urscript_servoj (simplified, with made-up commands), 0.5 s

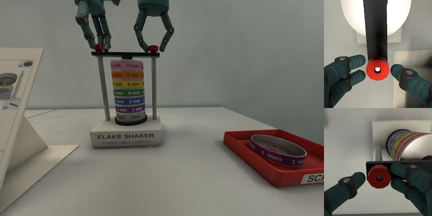R joints 135 49 -89 68 116 -98 -31, 564 -107 302, 0 1 -100, 18 98 1, 33, tips 0 -25 145, 12 24 147, -12 25 147. L joints 139 37 -98 51 123 -96 24, 600 61 302, 1 -2 -100, -95 30 -2, 33, tips 0 25 145, 12 -24 146, -12 -24 147. Torso joints 418. Base. Head -16 14. Camera 191 -26 199, 93 -27 -25, -28 -96 0
right: servoj([2.3633, 0.8540, -1.5517, 1.1919, 2.0290, -1.7165, -0.5380])
right: rq_move(189)
right: set_thumb([0.000, -0.025, 0.145])
right: set_index([0.012, 0.024, 0.147])
right: set_middle([-0.012, 0.025, 0.147])
left: servoj([2.4201, 0.6426, -1.7135, 0.8820, 2.1422, -1.6714, 0.4116])
left: rq_move(189)
left: set_thumb([0.000, 0.025, 0.145])
left: set_index([0.012, -0.024, 0.146])
left: set_middle([-0.012, -0.024, 0.147])
set_torso([0.418])
set_base([0.000, 0.000, 0.0000])
set_head([-0.2786, 0.2512])

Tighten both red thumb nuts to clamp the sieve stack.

right: servoj([2.3022, 0.8436, -1.4389, 1.1813, 1.9524, -1.7687, -1.5618])
right: rq_move(190)
right: set_thumb([0.000, -0.024, 0.145])
left: servoj([2.4727, 0.6249, -1.8560, 0.8782, 2.2610, -1.6166, 1.4217])
left: rq_move(190)
set_base([0.000, 0.000, 0.0001])
set_head([-0.2767, 0.2511])
